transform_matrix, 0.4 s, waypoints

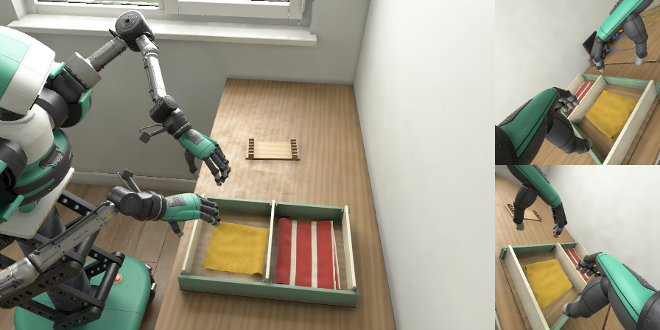R 543 -135 200, 21 14 -97, 81 52 25, 73, tips 15 3 124, 21 91 126, 4 91 125, -12 92 122, -28 91 108. L 540 34 199, 22 -11 -97, -86 44 -25, 72, tips 15 -3 124, 21 -91 125, 4 -91 125, -13 -91 122, -27 -92 108. Base. Camera 748 -782 975, -9 75 -66, 99 12 0
right matrix: -0.540 0.815 0.211 0.543 0.842 0.522 0.136 -0.135 0.001 0.251 -0.968 0.200; gripper: 0.073; thumb: 0.015 0.003 0.124; index: 0.021 0.091 0.126; middle: 0.004 0.091 0.125; ring: -0.012 0.092 0.122; little: -0.028 0.091 0.108
left matrix: -0.451 -0.864 0.224 0.540 -0.892 0.436 -0.114 0.034 0.001 -0.252 -0.968 0.199; gripper: 0.072; thumb: 0.015 -0.003 0.124; index: 0.021 -0.091 0.125; middle: 0.004 -0.091 0.125; ring: -0.013 -0.091 0.122; little: -0.027 -0.092 0.108
base: 0.000 0.000 0.000

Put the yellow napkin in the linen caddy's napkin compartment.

right matrix: -0.516 0.830 0.210 0.518 0.857 0.499 0.130 -0.153 0.003 0.247 -0.969 0.217; gripper: 0.087; thumb: 0.015 -0.004 0.124; index: 0.021 0.097 0.126; middle: 0.004 0.097 0.126; ring: -0.012 0.097 0.122; little: -0.027 0.097 0.106
left matrix: -0.443 -0.868 0.225 0.516 -0.896 0.429 -0.112 0.051 0.001 -0.252 -0.968 0.216; gripper: 0.083; thumb: 0.015 0.000 0.124; index: 0.021 -0.095 0.125; middle: 0.004 -0.095 0.125; ring: -0.013 -0.095 0.122; little: -0.027 -0.096 0.106
